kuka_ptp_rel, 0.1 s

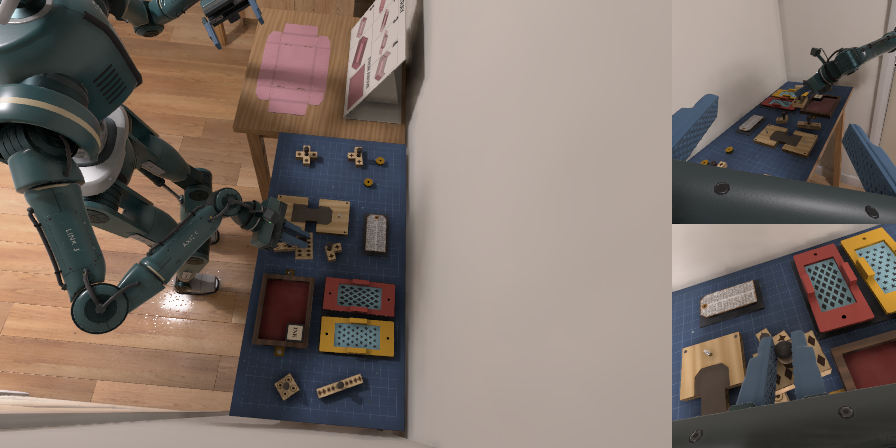R joints 30 63 -54 121 6 -67 -101, 502 -323 134, 78 -21 -59, -26 -97 0, 15. L joints 0 36 13 131 -72 64 -63, 374 155 332, 34 -94 -7, -89 -29 -34, 110. Torso joints 444. Base. Camera 503 -697 1016, 8 42 -90, 99 -9 5

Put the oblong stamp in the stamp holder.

R: PTP_REL {A1 -2.26, A2 4.06, A3 0.52, A4 0.45, A5 -0.43, A6 2.92, A7 2.93}
R: GRIP(9.1)
